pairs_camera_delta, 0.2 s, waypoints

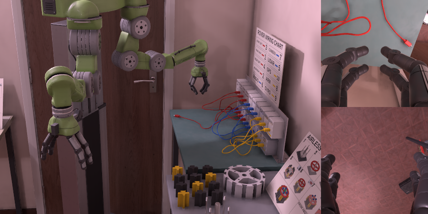R -296 161 1281, -1 93 37, 92 15 -35, 126, tips 18 -74 147, 18 74 147, -18 74 147, -18 -74 147. L 218 -90 2317, -1 93 37, -98 6 -17, 19, tips 18 17 147, 18 -18 146, -18 -18 147, -18 18 147. Base. Camera 918, 1 -93 -37

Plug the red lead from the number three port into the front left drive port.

R: position x=+0 y=+0 z=+0 rotation rx=+0.1 ry=+0.0 rz=+0.0 thumb thumb_x=+0 thumb_y=+0 thumb_z=+0 index index_x=+0 index_y=+0 index_z=+0 middle middle_x=+0 middle_y=+0 middle_z=+0 ring ring_x=+0 ring_y=+0 ring_z=+0 | L: position x=-17 y=+9 z=+2 rotation rx=+0.2 ry=-8.9 rz=-3.5 grip=+1 index index_x=+0 index_y=+0 index_z=+0 middle middle_x=+0 middle_y=-1 middle_z=+0 ring ring_x=+0 ring_y=+0 ring_z=+0 | base forward=+0 left=+0 turn_left=+0.0
